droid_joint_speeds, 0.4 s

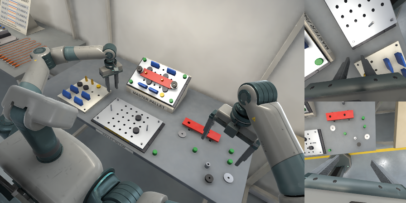R joints 149 69 -111 115 -57 112 -117, 402 -421 312, 0 0 -100, -25 -97 0, 128. L joints 93 45 -85 100 93 -97 -56, 615 267 78, -1 0 -100, -94 35 0, 45. Torso joints 623. Base. Camera -45 -347 867, 64 31 -71, 52 -85 9

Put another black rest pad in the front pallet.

[0.00, 0.00, 0.00, 0.00, 0.00, 0.00, 0.00, 0.00, -0.04, 0.43, 0.05, 0.06, -0.02, -0.05, -0.94, 0.65, 0.000, 0.000, 0.000, 0.000]
